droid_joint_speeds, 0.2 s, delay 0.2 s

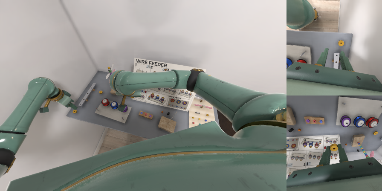R joints 61 15 -79 112 96 -141 157, 396 -32 193, 32 -11 -94, 30 95 -1, 24. L joints 35 39 -32 83 86 -116 19, 477 349 91, 0 0 -100, 64 77 0, 38. Torso joints 418. Base. Head -15 58. Camera 108 -18 640, 51 -14 -85, -26 -97 0

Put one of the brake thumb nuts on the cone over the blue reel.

[-0.16, -0.72, 0.09, -1.03, -0.55, 0.29, -0.40, 1.00, 0.00, 0.00, 0.00, 0.00, 0.00, 0.00, 0.00, 0.66, 0.001, 0.000, 0.000, 0.00, 0.00, 0.00]
